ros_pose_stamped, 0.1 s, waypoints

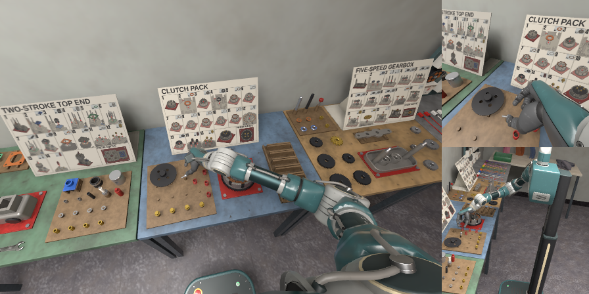R 520 41 891, -4 54 -84, 100 7 0, 13, tips 15 27 125, 15 66 126, 6 44 74, -10 40 66, -21 39 60. Base. Head -11 53. Camera 126 -17 1527, 59 -11 -80, -19 -98 0
pose: {position: {x: 0.5197, y: 0.0406, z: 0.8911}, orientation: {x: -0.653, y: -0.703, z: -0.194, w: 0.206}}
gripper: {position: 0.0132}
thumb: {thumb_x: 0.0149, thumb_y: 0.0268, thumb_z: 0.1247}
index: {index_x: 0.0152, index_y: 0.0660, index_z: 0.1255}
middle: {middle_x: 0.0065, middle_y: 0.0440, middle_z: 0.0744}
ring: {ring_x: -0.0100, ring_y: 0.0403, ring_z: 0.0662}
little: {little_x: -0.0211, little_y: 0.0391, little_z: 0.0598}
base: {forward: 0.0000, left: 0.0000, turn_left: 0.000}
head: {pan: -0.192, tilt: 0.924}

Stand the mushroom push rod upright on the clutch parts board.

pose: {position: {x: 0.5211, y: 0.0481, z: 0.8821}, orientation: {x: -0.646, y: -0.698, z: -0.212, w: 0.223}}
gripper: {position: 0.0136}
thumb: {thumb_x: 0.0146, thumb_y: 0.0265, thumb_z: 0.1247}
index: {index_x: 0.0144, index_y: 0.0654, index_z: 0.1256}
middle: {middle_x: 0.0064, middle_y: 0.0438, middle_z: 0.0746}
ring: {ring_x: -0.0101, ring_y: 0.0405, ring_z: 0.0659}
little: {little_x: -0.0211, little_y: 0.0393, little_z: 0.0590}
base: {forward: 0.0002, left: 0.0001, turn_left: 0.000}
head: {pan: -0.204, tilt: 0.916}
